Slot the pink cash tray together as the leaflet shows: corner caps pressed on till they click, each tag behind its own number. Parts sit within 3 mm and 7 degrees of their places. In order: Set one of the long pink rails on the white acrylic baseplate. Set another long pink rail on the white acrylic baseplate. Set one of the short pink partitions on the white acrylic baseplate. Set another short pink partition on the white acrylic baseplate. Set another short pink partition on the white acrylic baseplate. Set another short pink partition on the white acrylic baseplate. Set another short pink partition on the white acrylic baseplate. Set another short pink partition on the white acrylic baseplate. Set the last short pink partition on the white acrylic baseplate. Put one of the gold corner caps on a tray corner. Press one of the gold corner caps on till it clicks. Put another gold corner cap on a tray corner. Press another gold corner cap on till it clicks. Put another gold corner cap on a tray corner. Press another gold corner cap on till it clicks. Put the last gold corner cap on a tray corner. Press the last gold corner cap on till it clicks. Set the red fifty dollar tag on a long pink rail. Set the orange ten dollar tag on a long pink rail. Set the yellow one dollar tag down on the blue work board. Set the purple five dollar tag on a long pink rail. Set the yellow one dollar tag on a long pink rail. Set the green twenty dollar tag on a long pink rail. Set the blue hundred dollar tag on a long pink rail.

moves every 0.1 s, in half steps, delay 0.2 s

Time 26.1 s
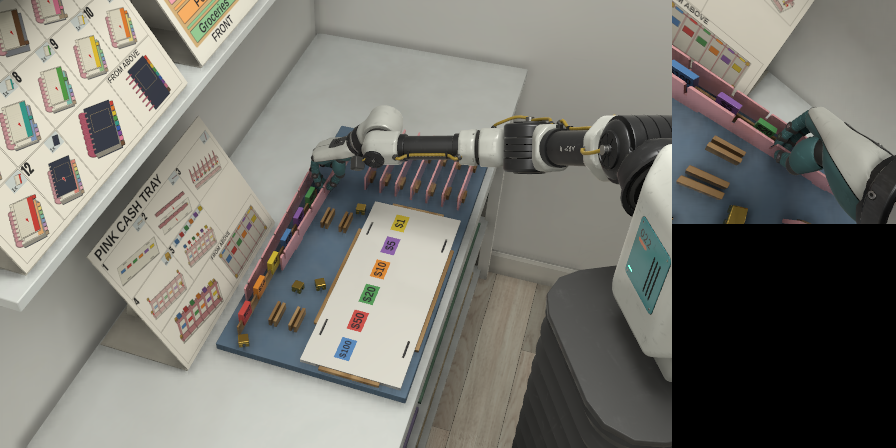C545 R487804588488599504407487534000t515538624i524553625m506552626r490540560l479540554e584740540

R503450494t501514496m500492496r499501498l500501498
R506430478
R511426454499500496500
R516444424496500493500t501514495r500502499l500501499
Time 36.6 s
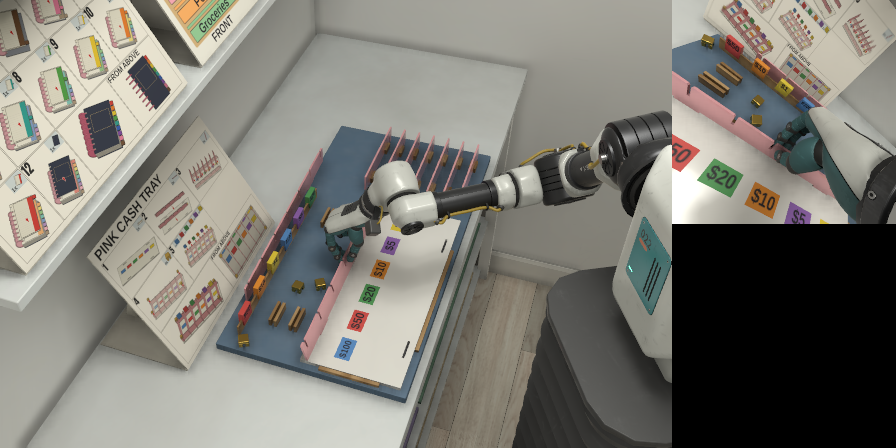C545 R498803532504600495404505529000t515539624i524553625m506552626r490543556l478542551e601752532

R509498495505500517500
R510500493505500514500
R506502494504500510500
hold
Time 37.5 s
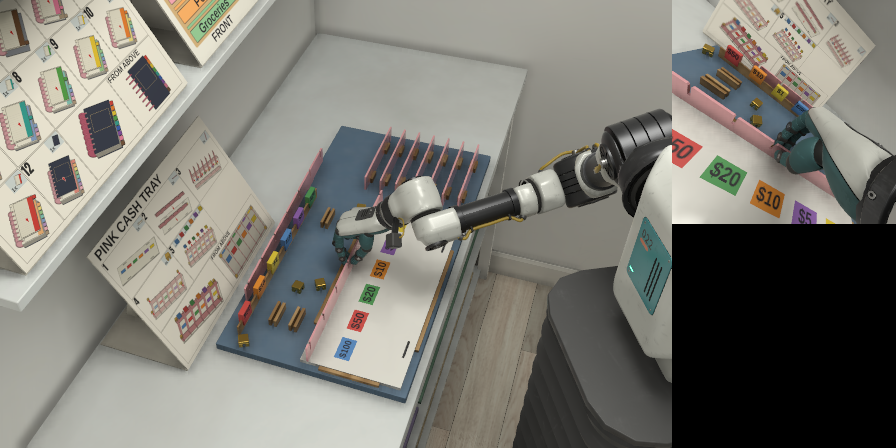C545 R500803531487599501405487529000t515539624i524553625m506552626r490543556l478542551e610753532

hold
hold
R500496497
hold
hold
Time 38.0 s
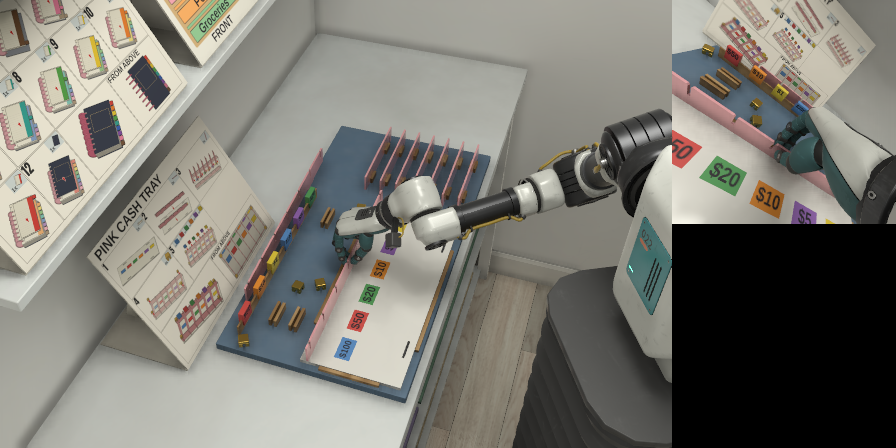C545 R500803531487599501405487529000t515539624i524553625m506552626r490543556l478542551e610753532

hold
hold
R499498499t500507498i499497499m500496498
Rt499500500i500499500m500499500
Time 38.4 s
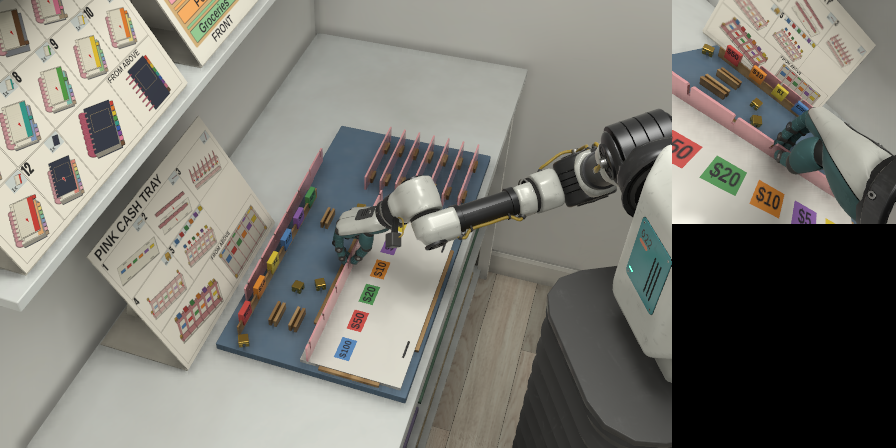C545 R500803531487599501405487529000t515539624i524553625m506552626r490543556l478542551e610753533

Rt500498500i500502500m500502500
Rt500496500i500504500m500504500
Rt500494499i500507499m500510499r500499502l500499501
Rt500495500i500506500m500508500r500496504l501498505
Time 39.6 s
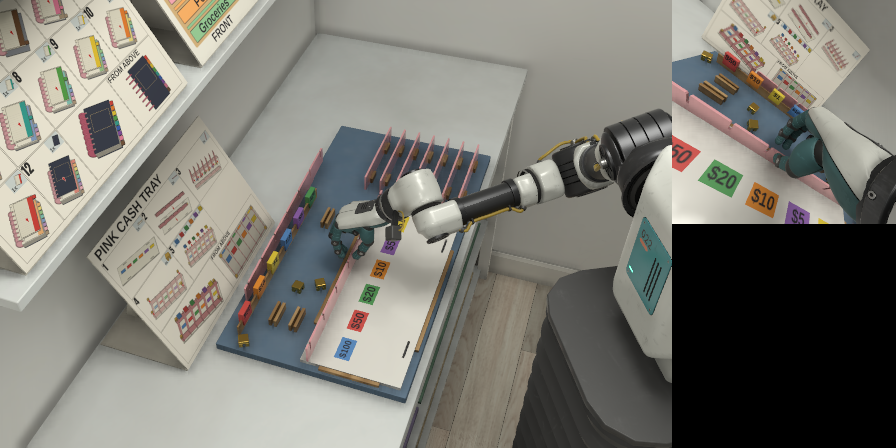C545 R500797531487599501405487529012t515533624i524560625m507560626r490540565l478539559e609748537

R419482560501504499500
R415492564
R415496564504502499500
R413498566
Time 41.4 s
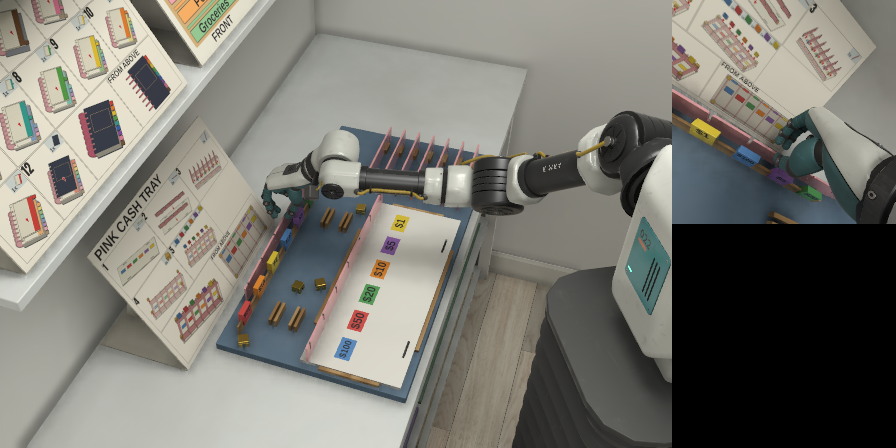C545 R464798559489599504406488531012t515533624i524560625m507560626r490540566l478539559e569749523

hold
R503508497
R503522497
R503526497
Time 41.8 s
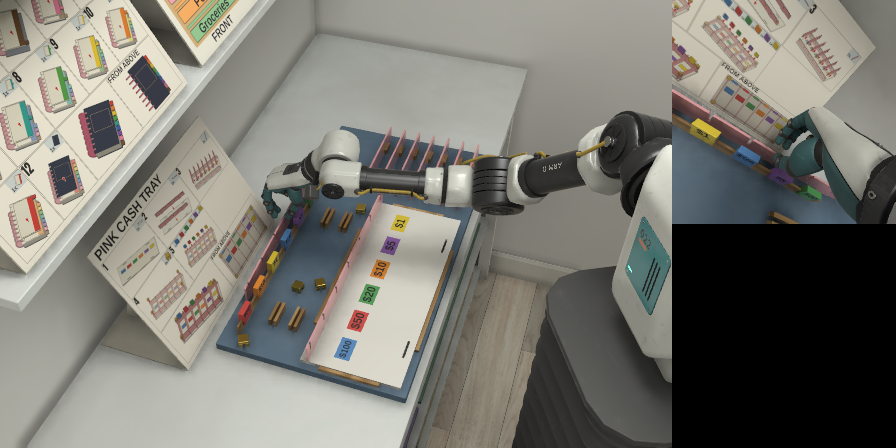C545 R464797559489599504406488531012t515533624i524560625m507560626r490540566l478539559e569749523

R503522497
R503510497
hold
R503496497
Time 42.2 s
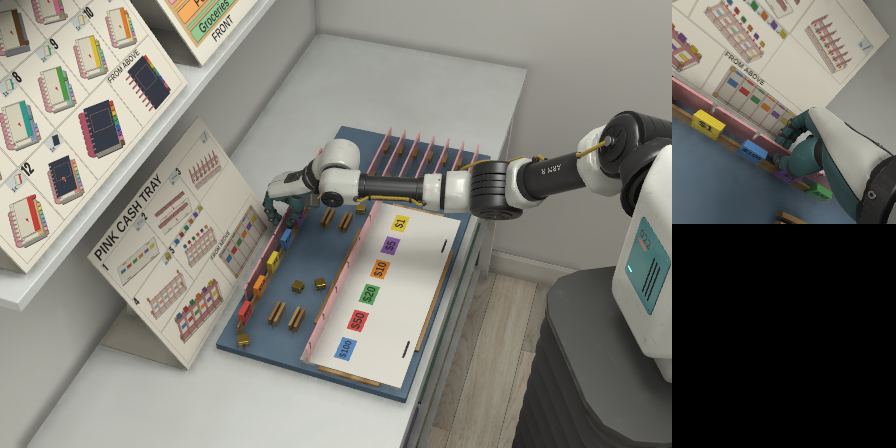C545 R465804559489599503406488531012t515533624i524560625m507560626r490540566l478539559e568750521

Rt500504500i500495500m500494500
hold
R501496499t500504500i500495500m500494499
Rt500504500i500495500m500495499
Rt500499500i500495500m500499500
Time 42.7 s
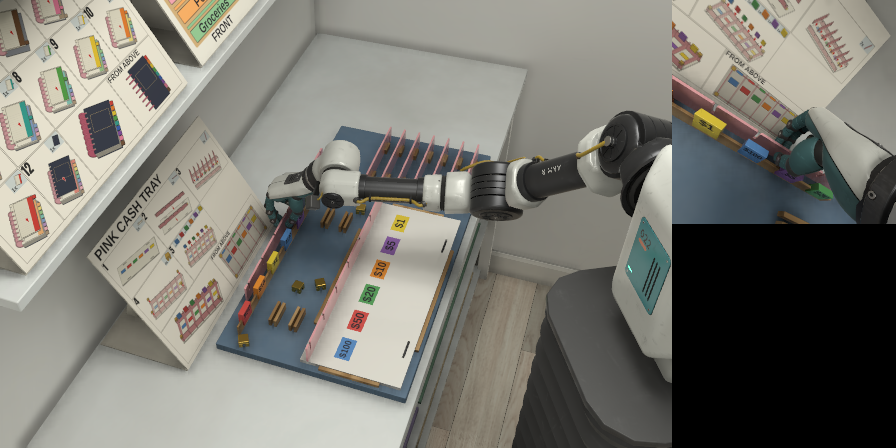C545 R465804559489599504406488531005t515536624i524557625m507556626r490540566l478539559e568750520

Rt501505498i499498499m499497499r500500499
Rt501511496i499497498m499495497r500500497l501500498
Rt502516494i499496497m499494496
Rt502514495r500500497l501501497
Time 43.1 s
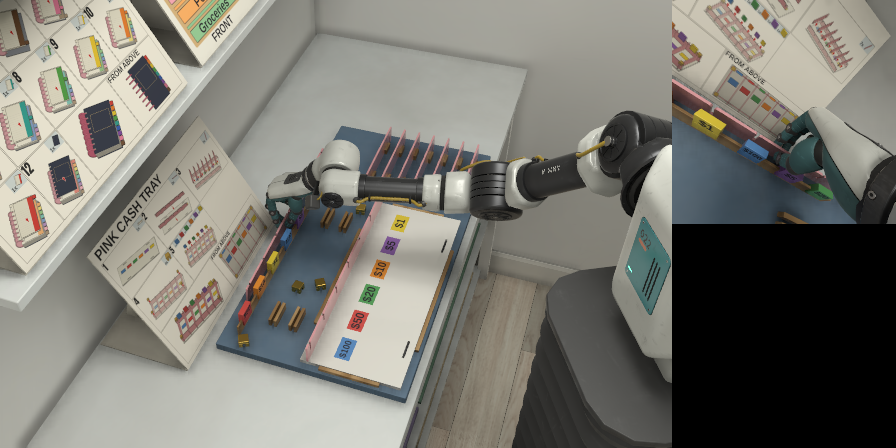C545 R465804559489599504406488531002t515536625i524553626m507553626r490540566l478539559e567750520

R503492497i498495498m500493497r500500497
R503474497i498494498r500500497l501500498
R503452497r500500497l500500498
R503426497
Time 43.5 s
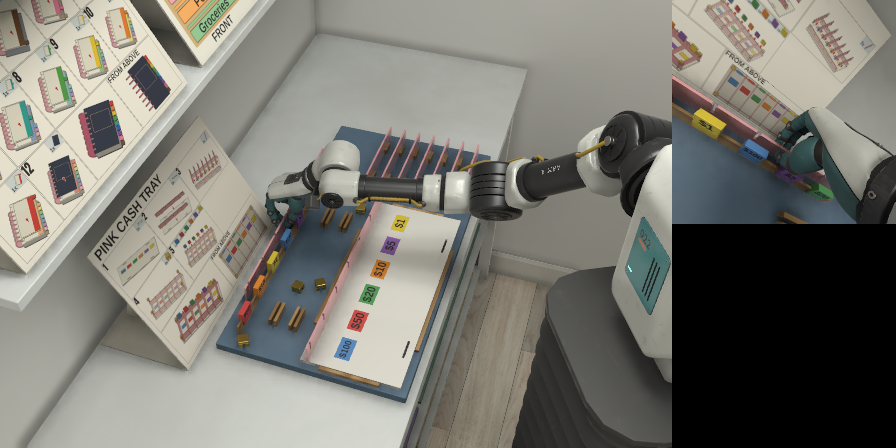C545 R465804559489599504406488531000t515539624i524554625m506553625r490541562l479540556e568750520

R510412490t501513496r500501497l500500498
R529420467500502497500
R551446440500502494500l500501498
R563470427499500493500r499501498
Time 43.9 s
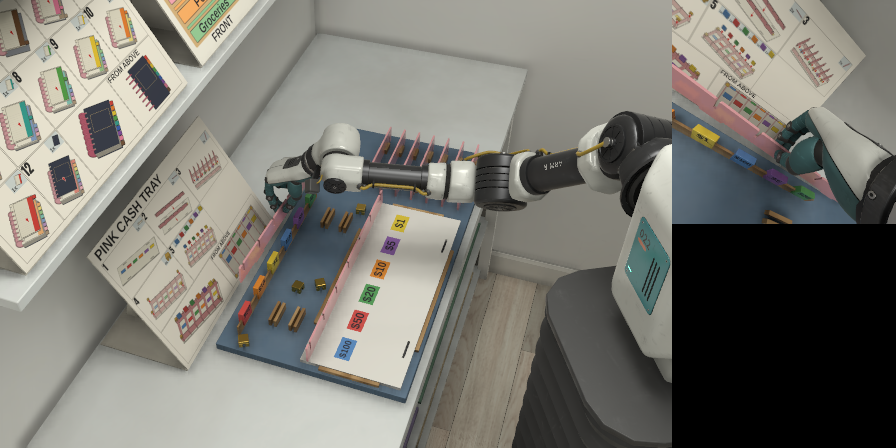C545 R465793559488599504406488531000t515539624i523553625m507553625r490540559l479540554e571748526

R567484420496500493500
R570494420496500493500
R571498424497500491500r500501499l500501499
R574500427497502491500
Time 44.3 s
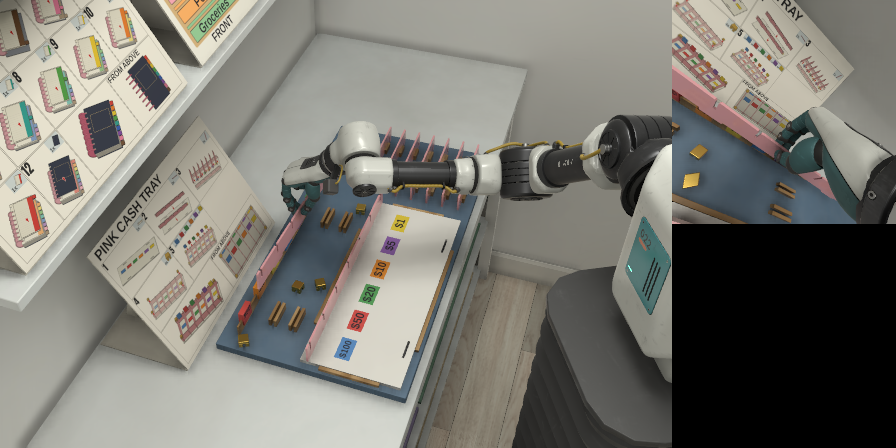C545 R477783544492600503406492532000t515539624i523554625m507553626r490542556l478541552e584749532

R577498430497502491500
R581498434497500491500
R586498440497500491500
R589500446497500491500
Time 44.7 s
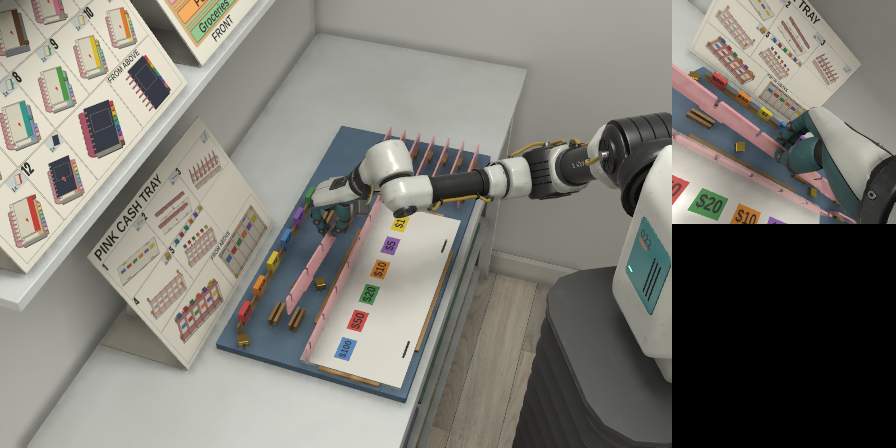C545 R493783529497600502406497533000t515539624i523554625m507553626r490543556l478542551e596750534

R590500450497500491500
R590500453497500491500
R592502454497500491500
R590512456497502491500
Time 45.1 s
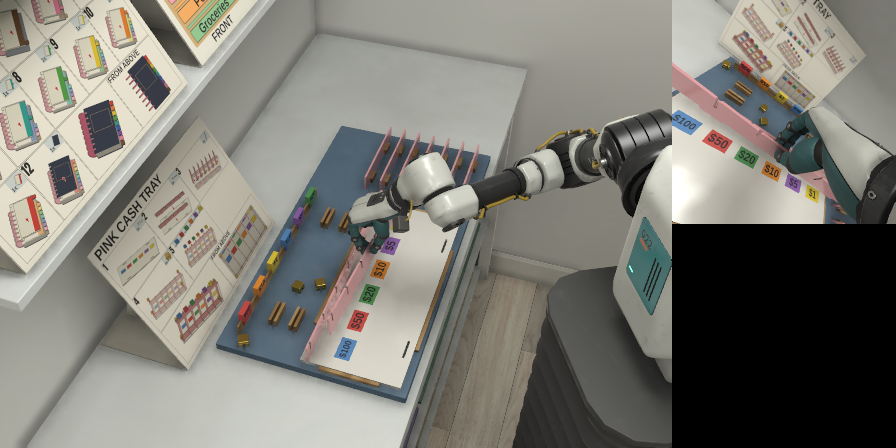C545 R512783517503600501406502534000t515539624i523554625m507553626r490543556l478542551e608746540

R583526460497502491500
R552546473
R520564486t500512495i499494498m499492496
R503566492
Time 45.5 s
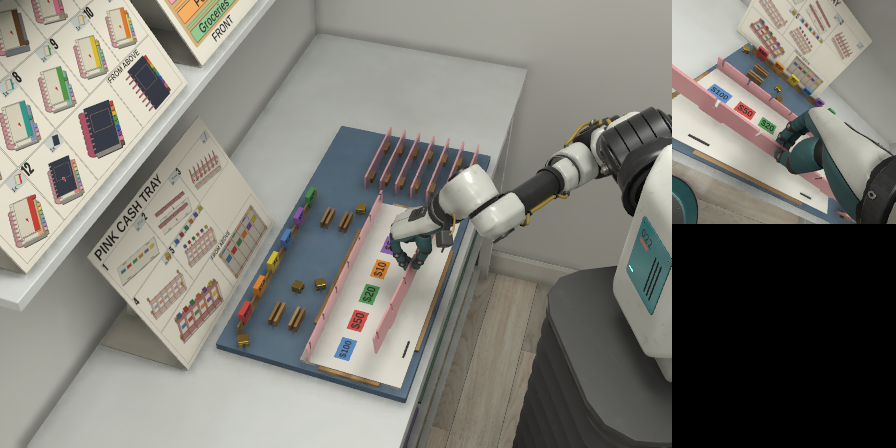C545 R531786509508600499406507534000t515539624i523554625m507553626r490543556l478542551e622743540

R499552496
R499532499
R499514499
hold
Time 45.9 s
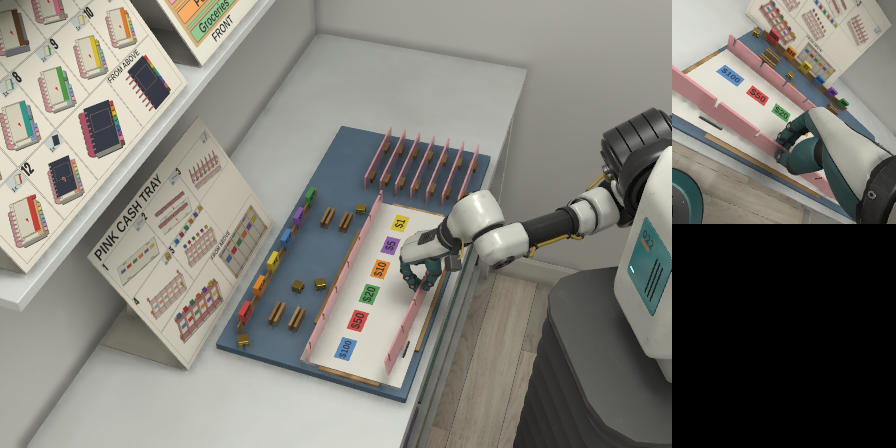C545 R534798507509600498406509534000t515539624i524553625m507553625r490543556l478542551e630757522

hold
hold
hold
R496498496
R494498497
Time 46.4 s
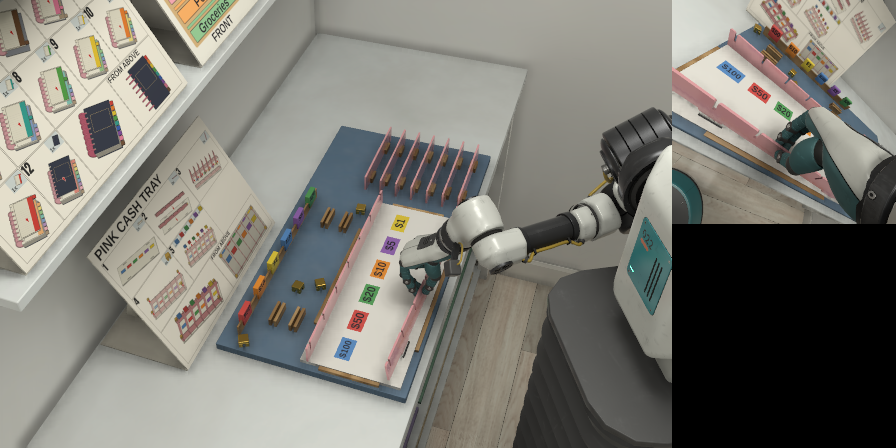C545 R534800507509600498406509534000t515539624i524553625m507553625r490543556l478542551e631757521

hold
R497498497
hold
hold
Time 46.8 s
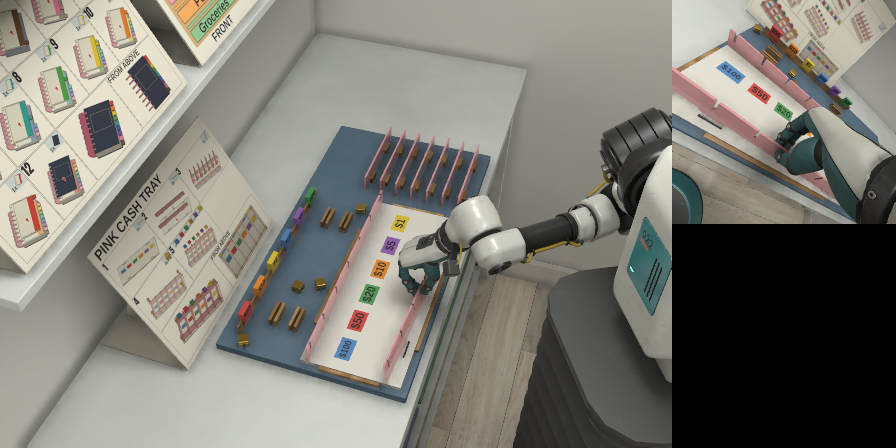C545 R534801507509600498406509534000t515539624i524553625m507553625r490543556l478542551e630758520

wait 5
R499496499500496497500
R500496500502494496500
R500498500503494494500
R499498499503494494500
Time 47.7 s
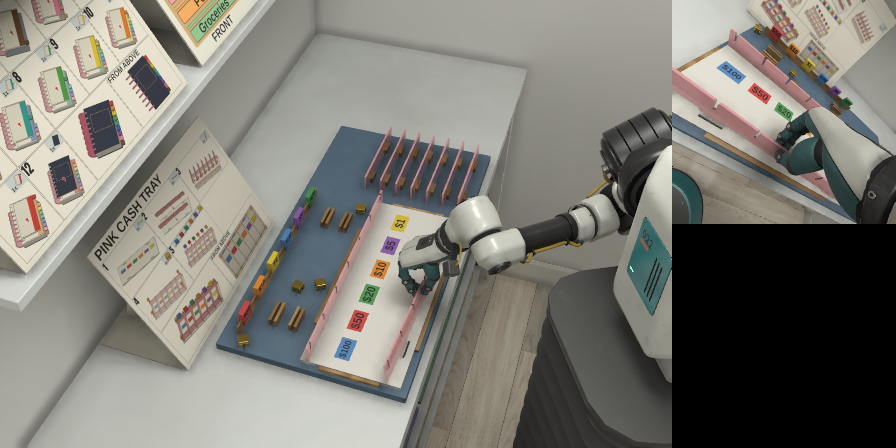C545 R534801507509600498406509533000t515539624i524553625m507553625r490543556l478542551e630758521

Ri499496498
hold
R500498497
hold
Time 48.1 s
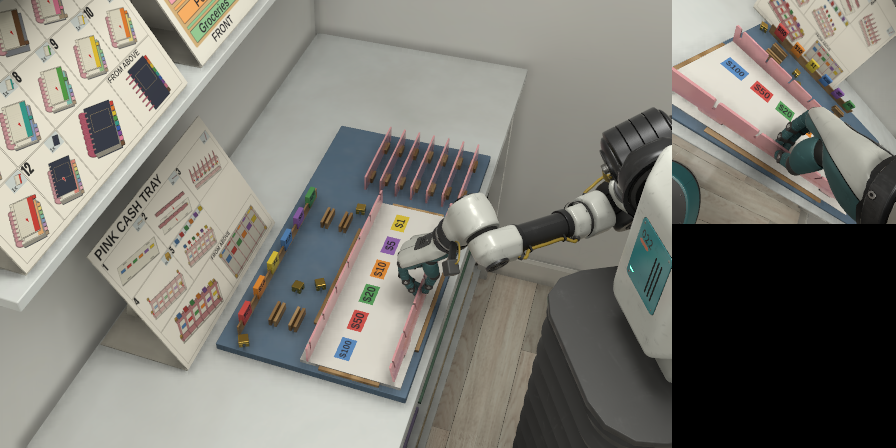C545 R534801508512599500405512530000t515539624i524553625m507553625r490543556l478542551e629757522

hold
hold
hold
hold
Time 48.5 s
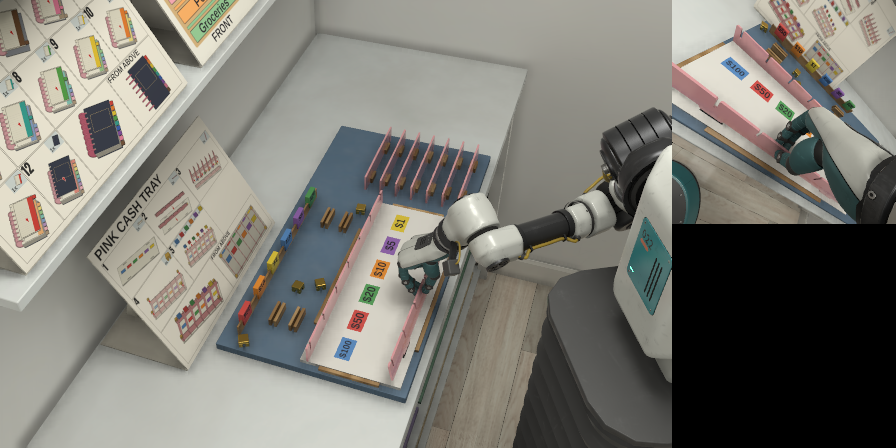C545 R534801508512599500405512530000t515539624i524554625m507553625r490543556l478542551e629757522

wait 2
R497498497503498500500
R499500496506498497500
R499502496506498497500
R497504494
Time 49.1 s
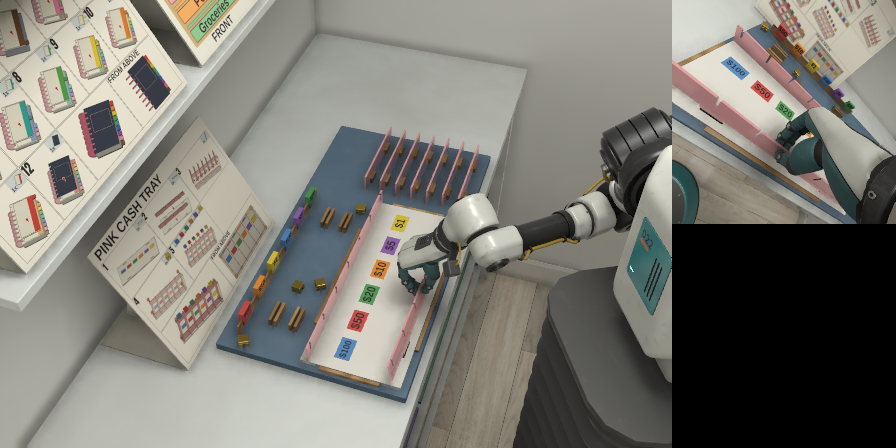C545 R534801508512599501405511529000t515539624i524554625m507553625r490543556l478542551e629758522

R497504497
R499502499
R499502499
hold
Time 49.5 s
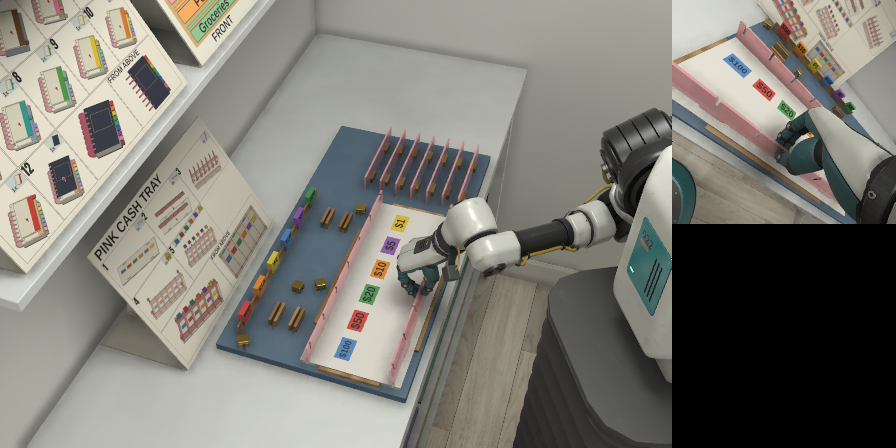C545 R534802508513599503405512529000t515539624i524554625m507553625r490543556l478542551e629760518

R497500497
R496500498
hold
R496500498500500503500
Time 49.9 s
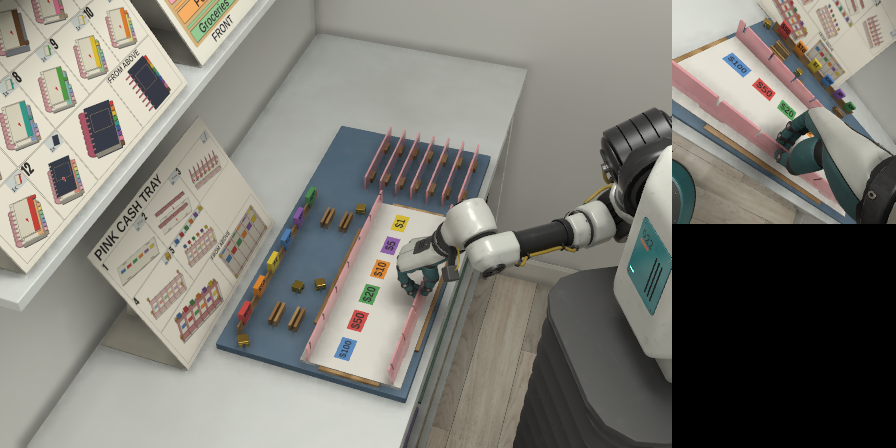C545 R534802508513599504405512529000t515539624i524554625m507553625r490543556l478542551e629760518

R500500497503500509500t499512496m499492495
R506500494505500514500
R509498492508500517500
R509498492508500517500
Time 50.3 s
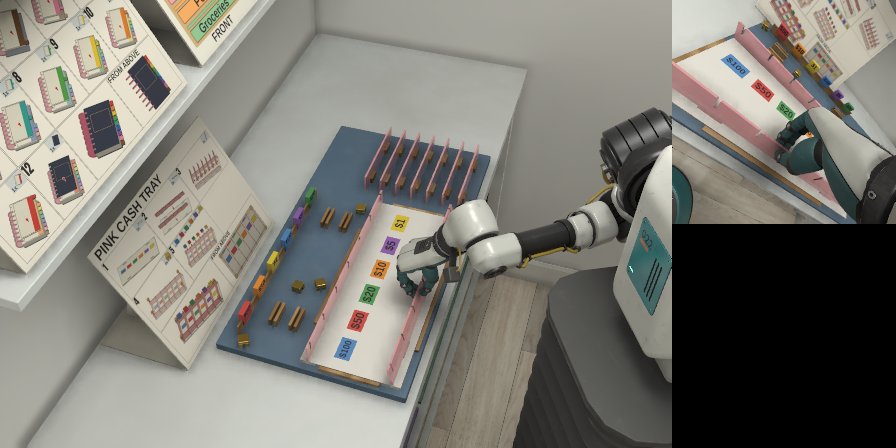C545 R534803508509599504405508529000t515539624i524554625m507553625r490543556l478542551e630760517

R509500495507500516500
R507500496505500514500
R504502496504500510500
hold
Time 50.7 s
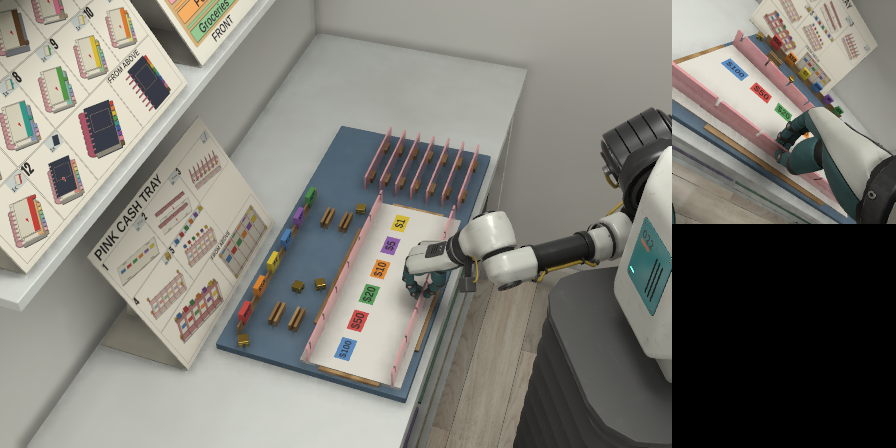C545 R536803507497600510404494529000t515539624i524554625m507553625r490543556l478542551e638760511

hold
R497500497
hold
hold
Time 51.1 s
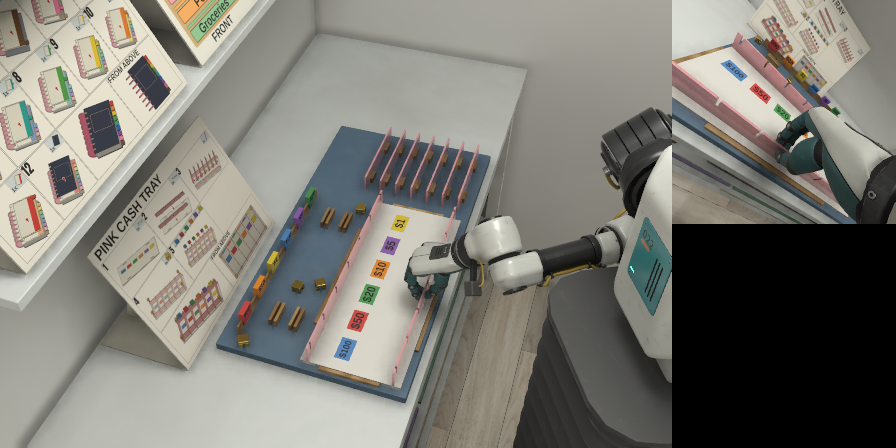C545 R536803507494599511405491529000t515539624i524554625m507553625r490543556l478542551e641760509

Rt500510497i500497499m499493497
R499500499t500504499i500499500m499497499
Rt500499500i500501500m500501500
Rt500497500i500503500m500503500
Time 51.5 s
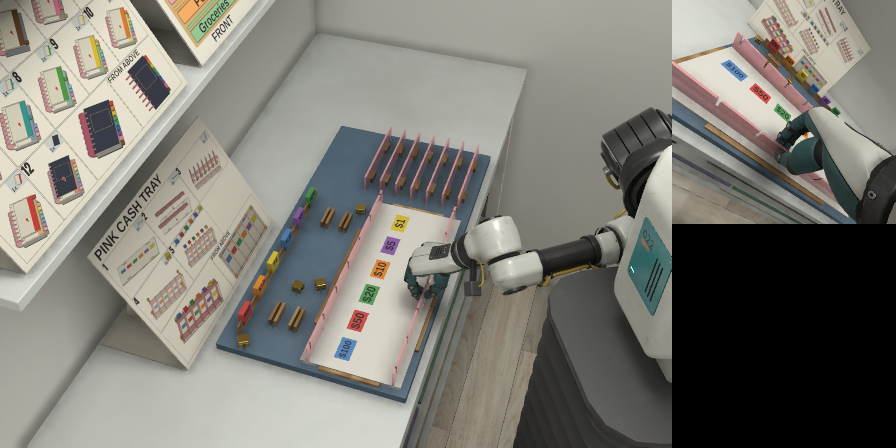C545 R536803507494599511405491529000t514539624i524554625m507553625r490543556l478542551e641760509

Rt500495500i500505500m501505500
Rt500494500i500506500m500508500r500498503l500499501
Rt500497500m499506500r500498506l501498505
Rm499503500r500499504l500499504
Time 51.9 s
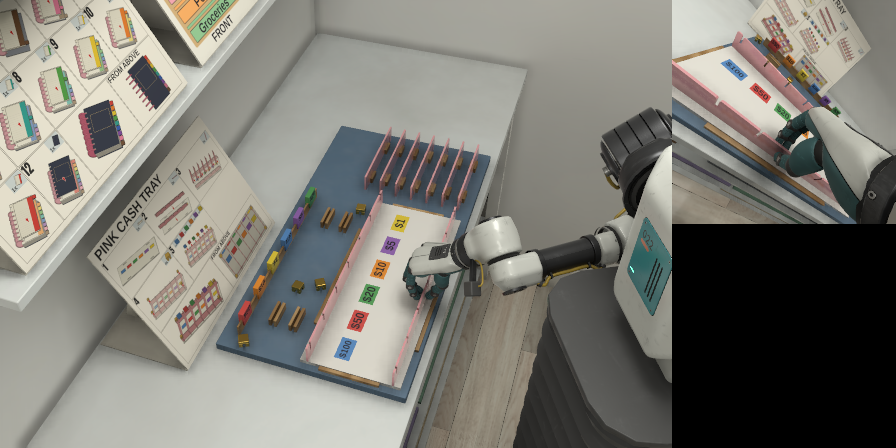C545 R536804507494599511405491529008t515534624i524558625m507557625r490542556l478542551e641760509

R499496496r500501505l501498504
R499482496m500499500r500500505l501498503
R497464497l501499503
R499456499
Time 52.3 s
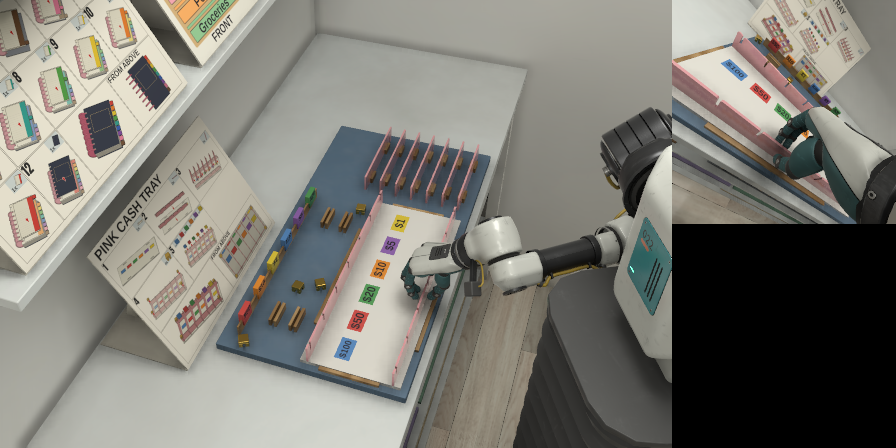C545 R536804507494599511405491529014t515532624i524561625m506562625r490541561l478540556e641760509

R499462499
R497476497l500500501
hold
R499496496r500499501
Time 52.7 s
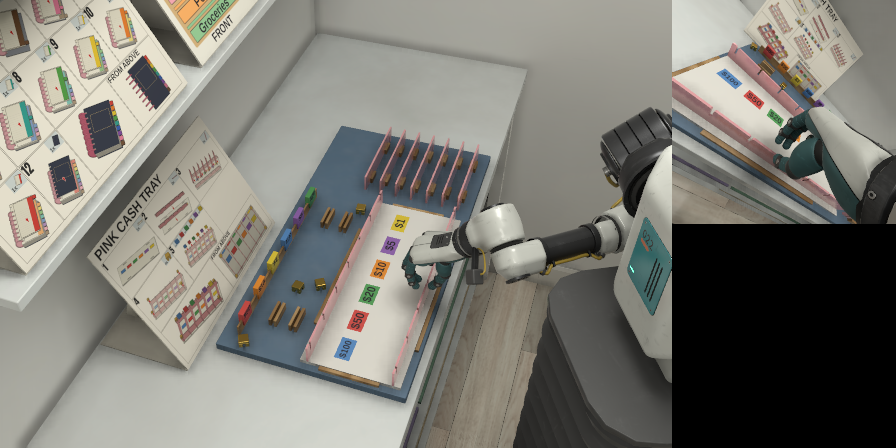C545 R536795507494599511405491529013t515532624i524561625m506561625r490541565l479539558e640758513

hold
hold
B497498498
B491493494
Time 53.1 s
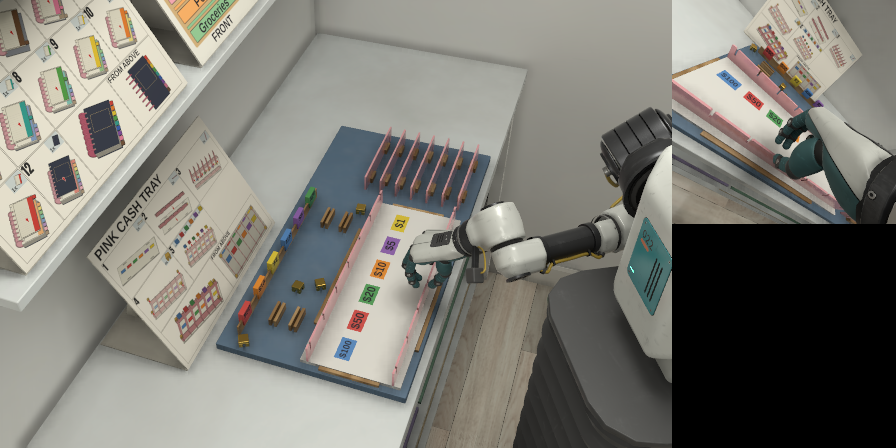C545 R536795507494599511405491529013t515532624i524561625m506561625r490540566l479539559e640758514

B485488490
B479483487
B473479484
B470477481
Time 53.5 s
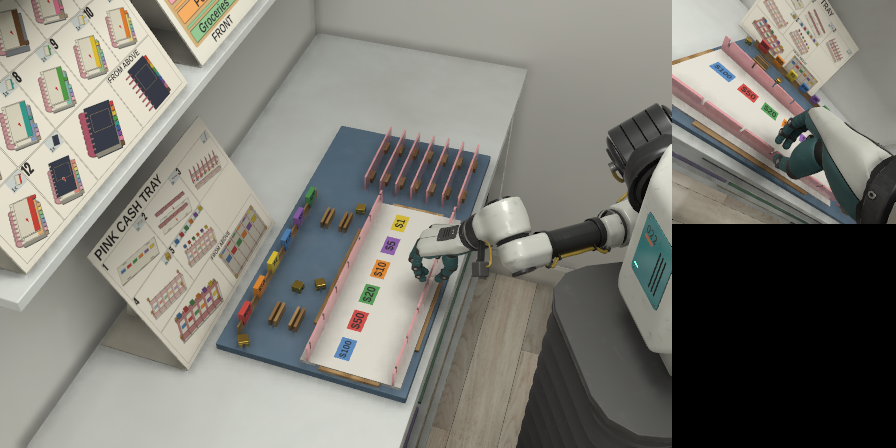C545 R539795511495599511405491531013t515532624i524561625m506561625r490540566l479539559e644758517

B468476479
B467475479
B469476480
B471478482
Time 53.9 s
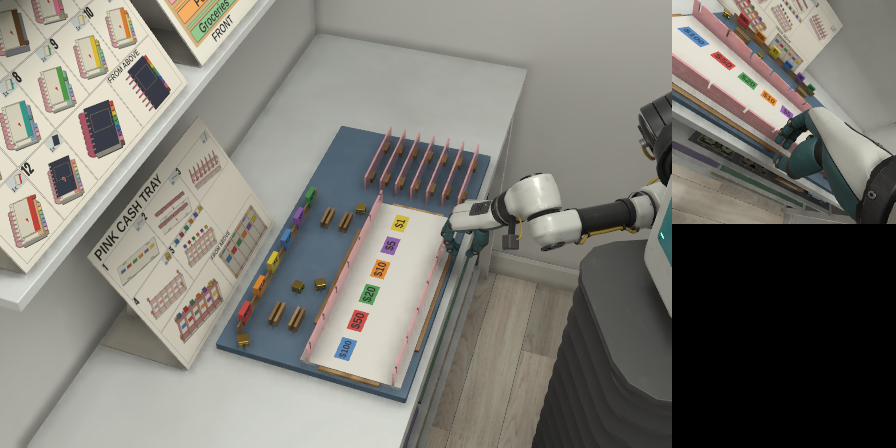C545 R559795530495599511407491537013t515532624i524561625m506561625r490540566l479539559e660758527

B475481484
B480485487
B486489491
B493494495
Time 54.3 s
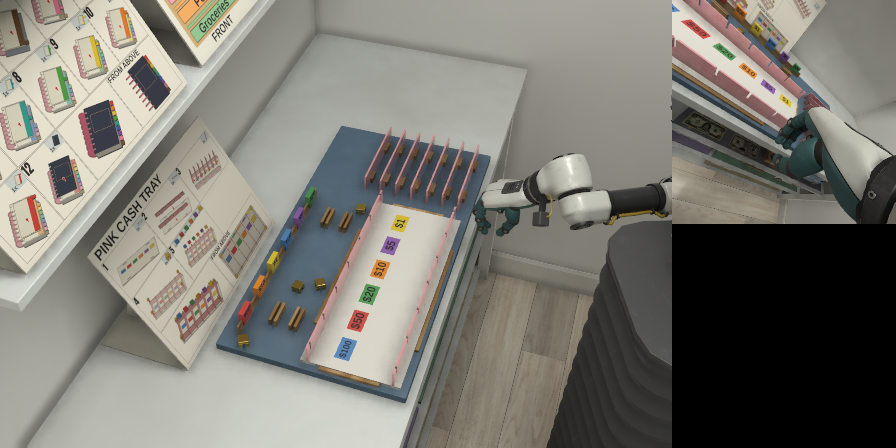C545 R573795542495599511409491541013t515532624i524561625m506561625r490540566l479539559e676758535

hold
hold
hold
hold
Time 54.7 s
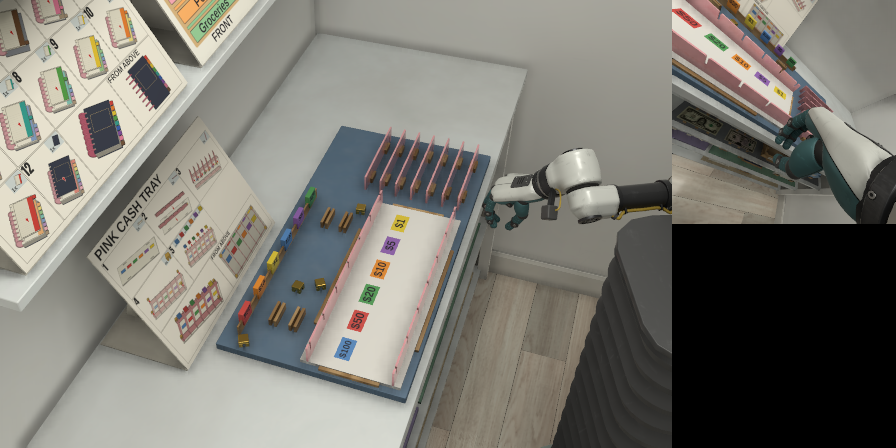C545 R578795547496599511410491543013t515532624i524561625m506561625r490540566l479539559e681759537

hold
hold
hold
hold
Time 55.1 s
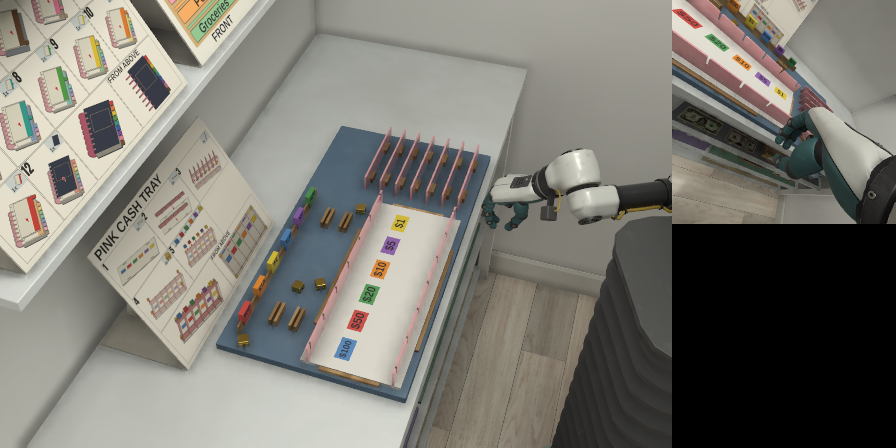C545 R578795546496599511410491543013t515532624i524561625m506561625r490540566l479539559e682758538

hold
R484498512
R471498530500498500500
R455498551499498501500
